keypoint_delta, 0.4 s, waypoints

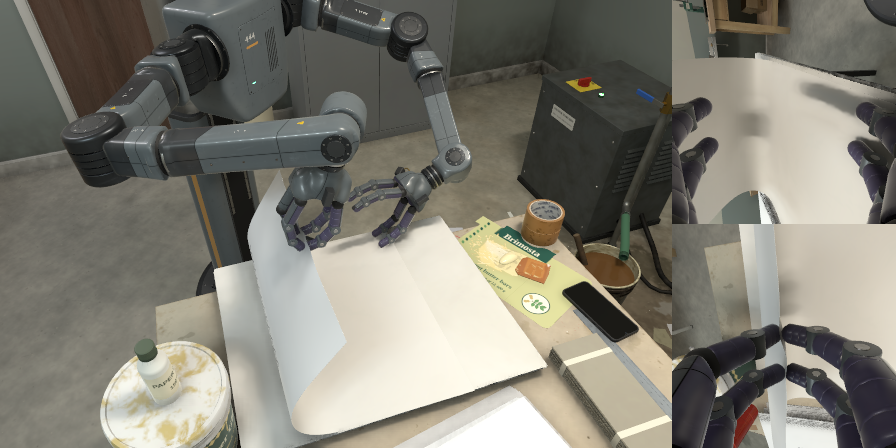R -101 677 733, -34 94 -5, 91 34 25, 0, tips 22 -10 175, 22 8 174, -22 9 174, -22 -8 174. L 41 852 976, -85 43 -31, 40 90 15, 139, tips 22 79 176, 22 -80 176, -22 -80 176, -22 79 176. Camera 967, -3 66 75, 100 5 0

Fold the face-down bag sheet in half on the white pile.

R558537518466481488463487487t500509496i500487494m500487494r500513494 L490503497500502500498494500t500504499i500500500m500500500r500504499
